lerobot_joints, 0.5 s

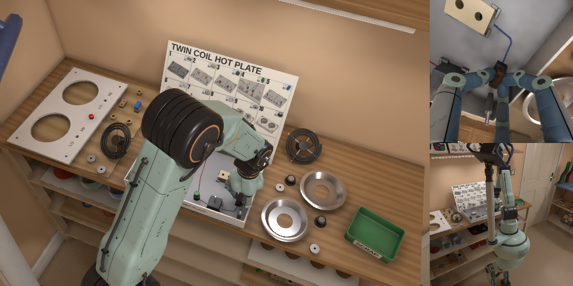R joints 21 19 120 6 33 63, 374 -149 38, 1 0 -100, 1 -100 0, 7, tips 0 -18 146, 6 7 141, -6 7 141. Torso joints 275. Base. Camera -177 -218 1030, 57 17 -80, 35 -94 5
{"j1.pos": 21.2, "j2.pos": 19.3, "j3.pos": 119.9, "j4.pos": 5.8, "j5.pos": 33.1, "j6.pos": 63.4, "grip.pos": 5, "thumb_x.pos": 0.0, "thumb_y.pos": -17.6, "thumb_z.pos": 145.8, "index_x.pos": 5.7, "index_y.pos": 6.7, "index_z.pos": 140.9, "middle_x.pos": -5.8, "middle_y.pos": 6.5, "middle_z.pos": 141.4, "t1.pos": 274.7, "forward.pos": 0.0, "left.pos": 0.0, "turn_left.pos": 0.0}

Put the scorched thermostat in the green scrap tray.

{"j1.pos": 21.5, "j2.pos": 17.1, "j3.pos": 119.7, "j4.pos": 5.5, "j5.pos": 35.4, "j6.pos": 63.4, "grip.pos": 10, "thumb_x.pos": 0.0, "thumb_y.pos": 10.4, "thumb_z.pos": 128.8, "index_x.pos": -15.8, "index_y.pos": -9.3, "index_z.pos": 123.3, "middle_x.pos": 16.2, "middle_y.pos": -9.5, "middle_z.pos": 123.4, "t1.pos": 274.7, "forward.pos": 0.0, "left.pos": 0.1, "turn_left.pos": 0.0}
